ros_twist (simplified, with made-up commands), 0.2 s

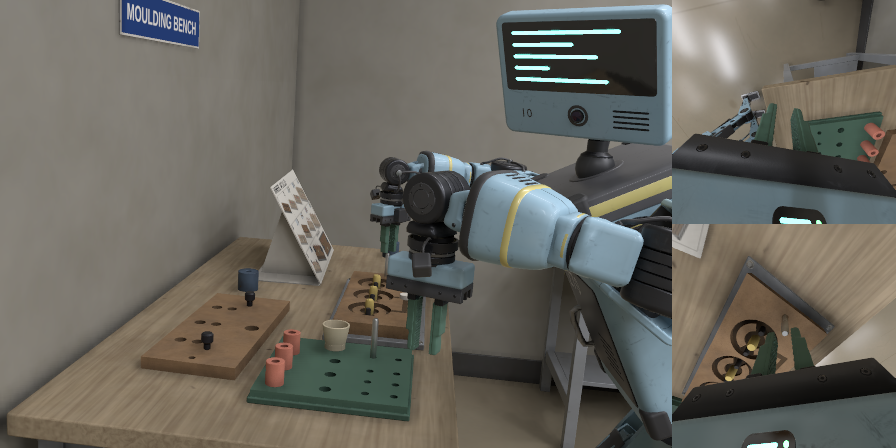R 487 -507 98, 0 0 -100, -68 -73 0, 21. L 428 402 171, 0 0 -100, 91 -42 0, 21. Base. Camera 489 1351 519, 8 -98 -19, -99 -9 6

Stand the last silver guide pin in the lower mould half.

right_twist: {linear: {x: 0.004, y: 0.121, z: 0.114}, angular: {x: -0.02, y: 0.03, z: 0.00}}
right_gripper: {position: 0.028}
left_twist: {linear: {x: 0.000, y: 0.000, z: 0.000}, angular: {x: 0.00, y: 0.00, z: 0.00}}
left_gripper: {position: 0.021}
cmd_vel: {linear: {x: 0.000, y: 0.000}, angular: {z: 0.00}}
